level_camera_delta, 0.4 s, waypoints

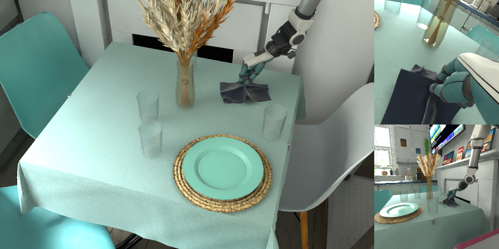R 235 1008 1239, -13 98 -17, -99 -13 -2, 0, tips 26 64 118, 23 75 126, 6 44 74, -10 40 66. Camera 1046, 0 70 71, 100 0 0

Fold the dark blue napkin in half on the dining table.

R503448501500499500501t499501500i500489498m500500501r500500500
